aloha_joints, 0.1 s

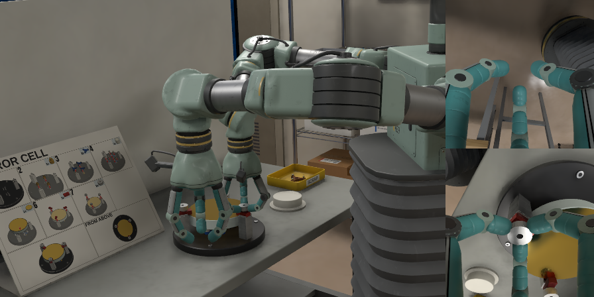R joints 100 32 -113 113 -113 84 -91, 444 -132 89, -1 0 -100, 83 -55 -1, 21, tips 0 -19 131, 17 8 132, -15 9 132. L joints 112 42 -112 92 -105 100 -75, 534 264 210, 0 0 -100, 0 -100 0, 29, tips 0 23 146, 20 -11 147, -19 -11 147. Torso joints 430. Base. Camera 491 1294 647, 0 -96 -27, -100 2 -6
[1.959, 0.734, -1.952, 1.598, -1.825, 1.745, -1.317, 0.21, 0.000, 0.023, 0.146, 0.020, -0.011, 0.147, -0.019, -0.011, 0.147, 1.745, 0.554, -1.969, 1.977, -1.971, 1.459, -1.588, 0.14, 0.000, -0.019, 0.131, 0.017, 0.008, 0.132, -0.015, 0.009, 0.132, 0.430, 0.000, 0.000, 0.000]

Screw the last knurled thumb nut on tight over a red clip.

[1.959, 0.734, -1.952, 1.598, -1.825, 1.745, -1.316, 0.21, 0.000, 0.023, 0.146, 0.020, -0.011, 0.147, -0.020, -0.011, 0.147, 1.694, 0.569, -1.895, 1.981, -2.031, 1.544, -0.960, 0.04, 0.000, -0.015, 0.129, 0.008, 0.004, 0.127, -0.008, 0.005, 0.127, 0.430, 0.000, 0.000, 0.000]
